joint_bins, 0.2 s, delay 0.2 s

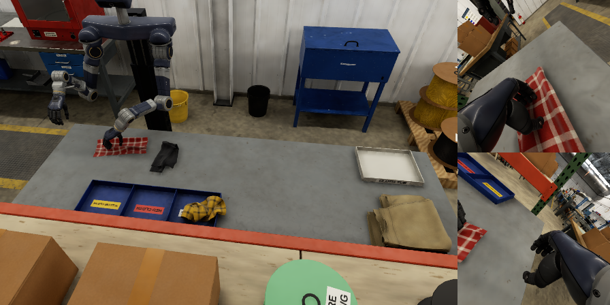R joints 55 26 -40 119 26 -89 -1, 480 -282 163, 18 2 -98, 98 4 18, 50, tips 15 14 124, 21 79 126, 4 79 125, -13 80 122, -27 81 110. L joints -3 32 -19 75 41 -82 -55, 495 -22 15, 1 -2 -100, -20 98 -2, 41, tips 15 -19 124, 21 -74 125, 4 -74 125, -12 -75 122, -28 -77 109. Torso joints 592. Base. Camera 1684 790 1183, -71 -9 -70, -11 99 -2

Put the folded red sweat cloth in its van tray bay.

128 128 128 128 128 128 128 133 128 128 128 128 128 128 128 128 128 128 128 128 128 128 128 128 128 128 128 128 127 128 79 129 120 127 128 132 128 128 131 128 128 130 128 128 130 128 128 128 128 128
